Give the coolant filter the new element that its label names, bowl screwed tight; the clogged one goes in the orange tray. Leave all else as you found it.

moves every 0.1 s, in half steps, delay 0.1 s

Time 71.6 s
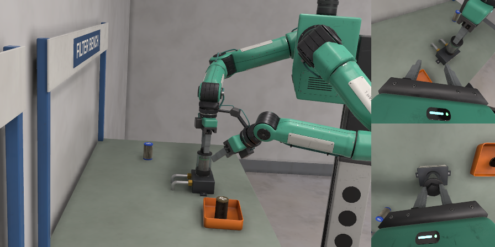C514 R526625653500600500504500400033e546557743 L536617613445564553569500572062e655583554

R502498498500602500500
R502498498500602500500
R502498498500600500500
R502498498500582500500
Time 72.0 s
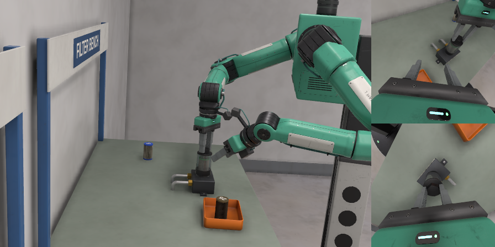C514 R526625653500600500432500426033e548563743 L536617613445564553569500572062e655583554

R502498498498558500500
R502496498498532500500
hold
hold
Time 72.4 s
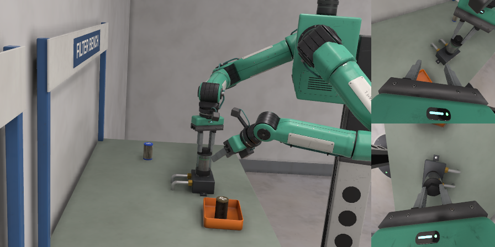C514 R526625653500600500406500465033e550568743 L536617613445564553569500572062e655583554

R502498498500500500510
hold
hold
hold
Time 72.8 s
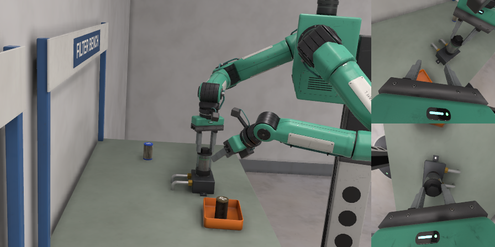C514 R526625653500600501406500465043e550568742 L536617613445564553569500572062e655583554

R502498502498496500500
R502498502498478500500
R502498502500454502500
R504498503500426502500
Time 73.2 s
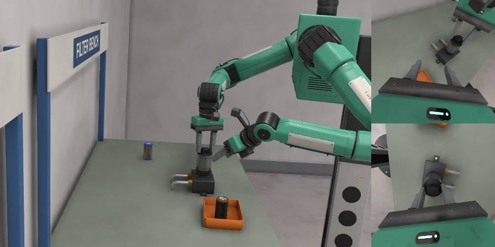C514 R526625653500600500409500458043e550567743 L536617613445564553569500572062e655583554

R504498501500406500500
R502498502500398500500
R504498503500396500500
R504498503500396500500
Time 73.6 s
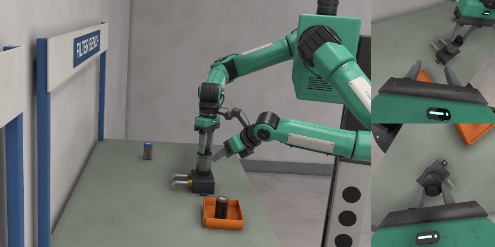C514 R526625653500600500455500411043e547561743 L536617613445564553569500572062e655583554

R502498502500394500500
R502498502500394500500
R504498503500396500500
R504498501500396500500
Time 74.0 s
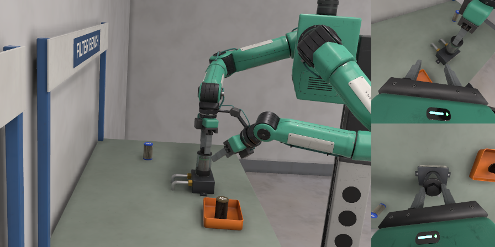C514 R526625653500600500543500410043e544554743 L536617613445564553569500572062e655583554

R502498500500396500500
R502498502500396500500
R504498503500396500500
R504498503498396500500
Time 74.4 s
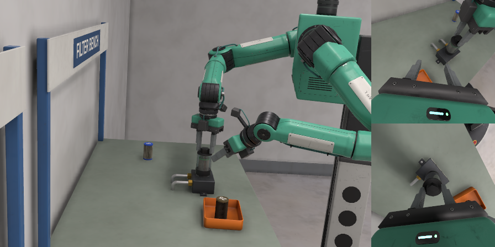C514 R526625653500600500591500458043e543550742 L536617613445564553569500572062e655583554

R502498502500398500500
R502498502500396500500
R504498503500396500500
R502498502500396500500
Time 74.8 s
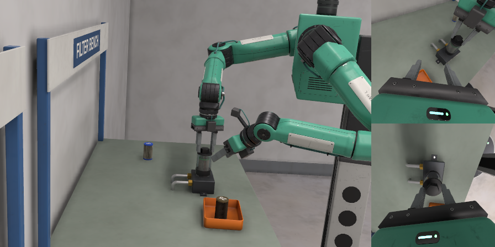C514 R526625653500600500589500546043e542544741 L536617613445564553569500572062e655583554

R502498500500396500500
R504498503500396500500
R504496503500394500500
R504498501500394500500
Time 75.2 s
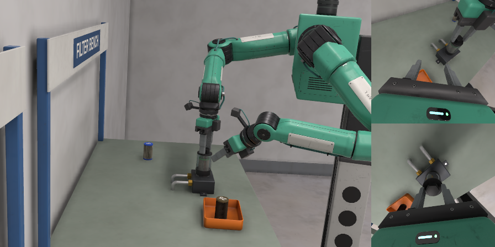C514 R526625653500600500529500596043e541541740 L536617613445564553569500572062e655583554

R504498501500396500500
R502498502500396500500
R502500502500400500500
R502502502500418500500
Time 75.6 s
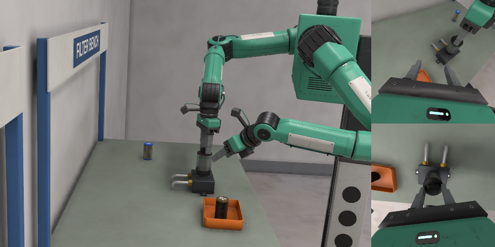C514 R526625653500600500460500592043e540539739 L536617613445564553569500572062e655583554

R502502502500440500500
R504500503500468500500
hold
R502498500
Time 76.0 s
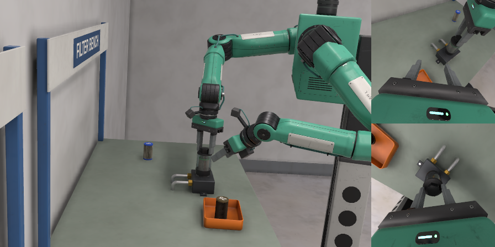C514 R526626653500600500423500563043e540538739 L536617613445564553569500572062e655583554

R502498500500502500460
R502498500500500500460
R504498501500500500466
hold
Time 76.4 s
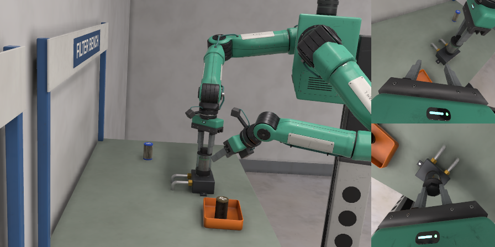C514 R526626653500600500423500563033e540538739 L536617613445564553569500572062e655583554

R504498501500504500500
R504498501500522500500
R504498501500544500500
R504498501500570500500
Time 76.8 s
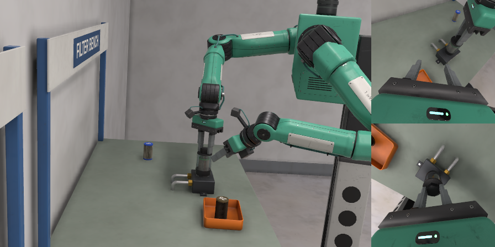C514 R526626653500600500428500569033e540538739 L536617613445564553569500572062e655583554

R504498501500590500500
R504498501500598500500
R502498502500600500500
R502498502500598500500
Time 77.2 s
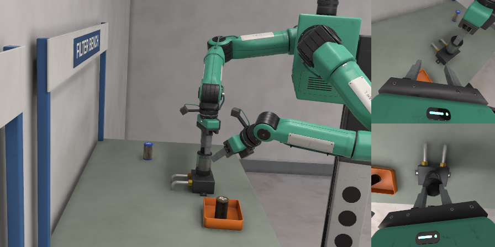C514 R526626653500600500483500599033e541540739 L536617613445564553569500572062e655583554

R502498502500598500500e504520503
R504498503500600500500
R504498503500600500500
R504498503500600500500
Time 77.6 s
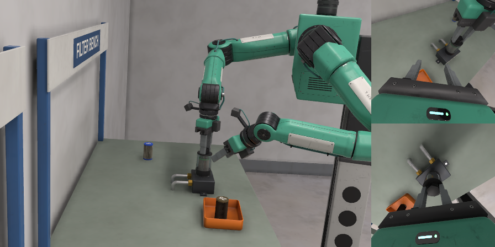C514 R526626653500600500556500583033e541544740 L536617613445564553569500572062e655583554

R503498505500600500500
R503498505500598500500
R503498505500600500500
R505498505500600500500
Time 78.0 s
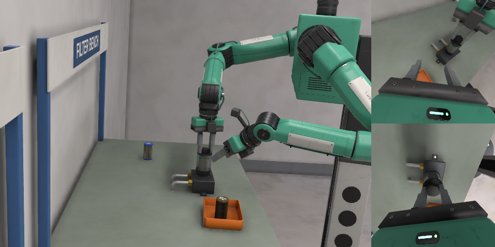C514 R526626653500600500598500521033e542547741 L536617613445564553569500572062e655583554

R505498505500600500500
R505498505500600500500
R506498503500600500500
R508498503500600500500
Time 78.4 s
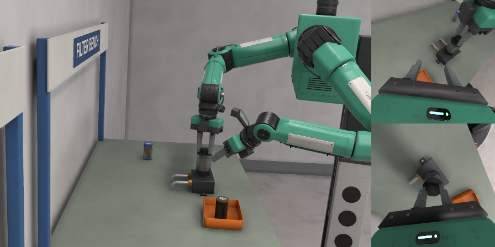C514 R526626653500600500585500447033e543551742 L536617613445564553569500572062e655583554

R508498503500600500500
R508496503500600500500
R508496501500600500500
R508496501500600500500
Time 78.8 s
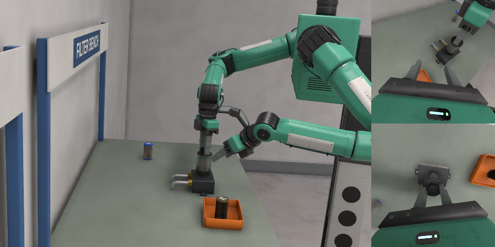C514 R525626653500600500524500403033e545556743 L536617613445564553569500572062e655583554

R508496501500600500500
R508496501500600500500
R508496499500600500500
R508496499500600500500
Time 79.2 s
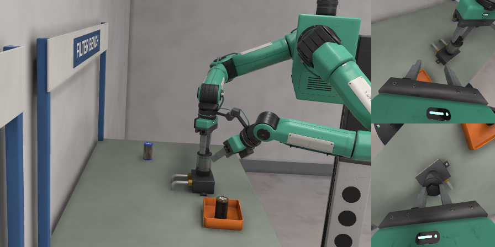C514 R525627654500600500450500413033e547562743 L536617613445564553569500572062e655583554

R506496499498592500500
R506496497498556500500
R506496497498518500500
hold
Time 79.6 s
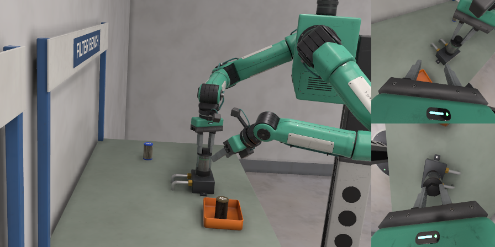C514 R526627654500600500408500460033e550567743 L536617613445564553569500572062e655583554

hold
R506496497498520500500
R506496497498538500500
R506496497498526500500
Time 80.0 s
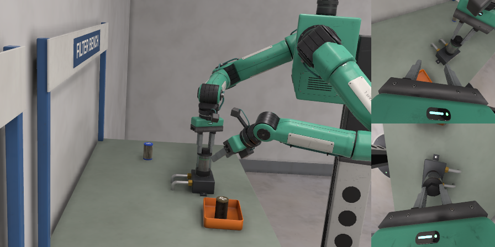C514 R526627654500600500404500472033e551569743 L536617613445564553569500572062e655583554

hold
hold
R502498500500500500500
hold
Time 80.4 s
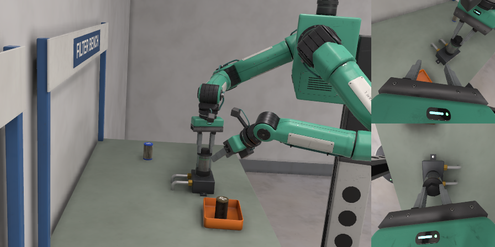C514 R526627654500600500402500479033e551569743 L536617613445564553569500572062e655583554

hold
hold
R502498502500500500500
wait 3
R502498502500500500510
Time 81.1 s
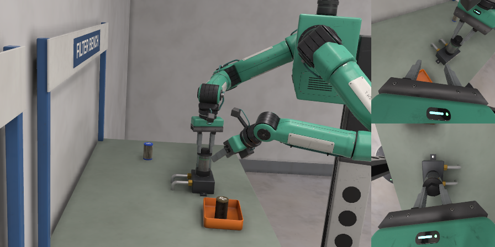C514 R526627654500600500402500480033e551569743 L536617613445564553569500572062e655583554

hold
hold
R504496499500484500500
R506494497498462500500
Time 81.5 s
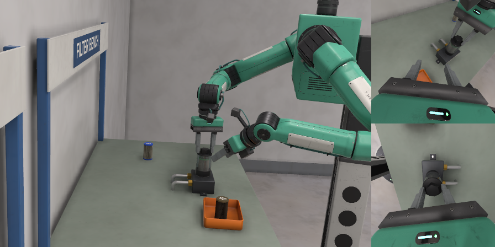C514 R526627654500600500402500478043e551569743 L536617613445564553569500572062e655583554

R505494497498438500500
R502496500500414502500
R504498503500400502500
R504498503500394500500
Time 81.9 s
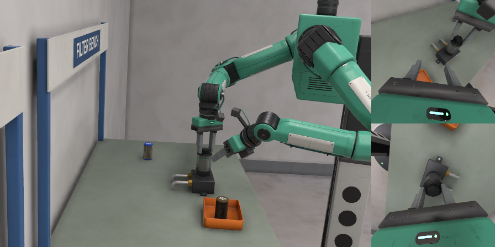C514 R526626653500600500421500438043e549565743 L536617613445564553569500572062e655583554

R502498502500396500500
R502498500500396500500
R504498503500396500500
R502498502500396500500
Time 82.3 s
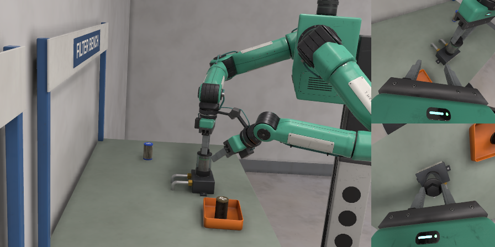C514 R526626653500600500491500400043e546558743 L536617613445564553569500572062e655583554

R502498502500396500500
R504498503500394500500
R504498503500396500500
R502498500500396500500
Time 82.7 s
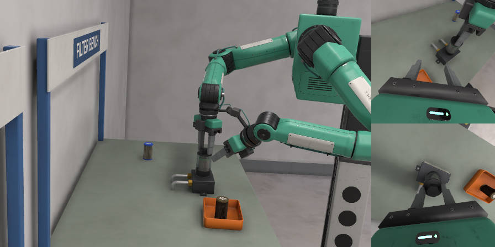C514 R526626653500600500573500431043e543551742 L536617613445564553569500572062e655583554

R502498500500396500500
R502498502498396500500
R502498502498396500500
R502496502500396500500
